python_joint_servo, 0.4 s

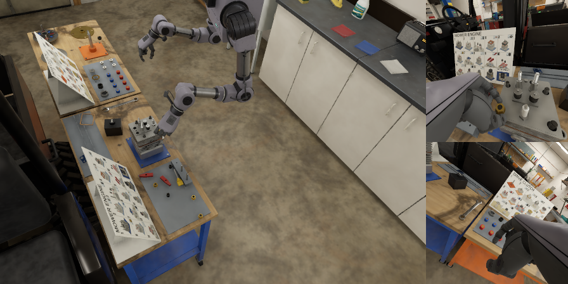R joints -16 5 125 10 -73 -7, 380 -269 158, -1 0 -100, 98 17 -1, 19, tips 15 22 124, 23 71 125, 5 43 74, -11 40 66, -27 37 60. L joints -15 4 120 -10 -68 63, 413 307 167, 27 -33 -91, -62 -78 9, 11, tips 15 -28 124, 22 -65 125, 5 -43 74, -11 -40 66, -27 -38 60. Torso joints 630. Base. Camera 526 1228 1256, -25 -57 -78, -95 29 9
right.servo_j([-0.279, 0.088, 2.185, 0.168, -1.268, -0.120])
right.gripper.move(0.019)
right.move_thumb(0.015, 0.022, 0.124)
right.move_index(0.023, 0.071, 0.125)
right.move_middle(0.005, 0.043, 0.074)
right.move_ring(-0.011, 0.040, 0.066)
right.move_little(-0.027, 0.037, 0.060)
left.servo_j([-0.262, 0.064, 2.087, -0.181, -1.192, 1.105])
left.gripper.move(0.011)
left.move_thumb(0.015, -0.028, 0.124)
left.move_index(0.022, -0.065, 0.125)
left.move_middle(0.005, -0.043, 0.074)
left.move_ring(-0.011, -0.040, 0.066)
left.move_little(-0.027, -0.038, 0.060)
torso.move(0.630)
base.move(0.000, 0.000, 0.000)

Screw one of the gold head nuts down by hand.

right.move_index(0.022, 0.071, 0.125)
right.move_ring(-0.011, 0.040, 0.065)
right.move_little(-0.027, 0.038, 0.060)
left.servo_j([-0.239, -0.022, 2.064, -0.328, -1.225, 1.203])
left.gripper.move(0.010)
left.move_thumb(0.015, -0.029, 0.124)
left.move_index(0.022, -0.064, 0.125)
left.move_ring(-0.012, -0.041, 0.065)
